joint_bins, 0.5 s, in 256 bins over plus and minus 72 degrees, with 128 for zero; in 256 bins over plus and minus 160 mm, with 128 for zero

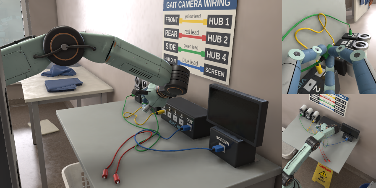R joints 12 56 53 -122 -84 103, 652 66 93, 4 84 -55, 67 38 64, 8, tips 0 -14 146, 6 4 144, -11 9 146. Torso joints 287. Base. Camera 166 -791 427, 45 84 -29, 88 -47 0

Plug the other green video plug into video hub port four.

129 135 115 143 137 127 15 128 126 129 131 130 129 124 130 130 128 128 128 128
